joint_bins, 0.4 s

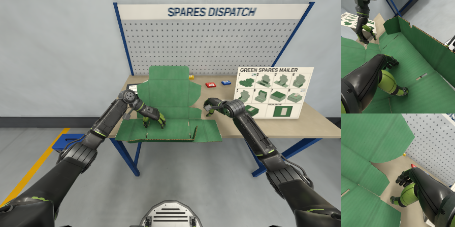R joints 34 33 -26 97 29 -62 26, 607 -224 48, 27 13 -96, 96 7 28, 44, tips 16 16 125, 21 74 126, 4 75 126, -13 75 122, -28 77 109. L joints 49 22 -37 77 75 -89 -59, 514 95 17, 2 0 -100, 4 100 0, 81, tips 17 -2 125, 21 -97 126, 4 -100 125, -12 -97 122, -27 -98 106. Torso joints 440. Base. Head 0 45. Camera 101 -3 532, 71 0 -71, 0 -100 0

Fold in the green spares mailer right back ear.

136 122 145 108 165 114 140 109 128 128 128 128 128 128 128 128 128 128 128 128 128 128 128 128 128 128 128 128 128 128 222 128 128 128 128 128 128 128 128 128 128 128 128 128 128 128 128 128 128 128 128 128
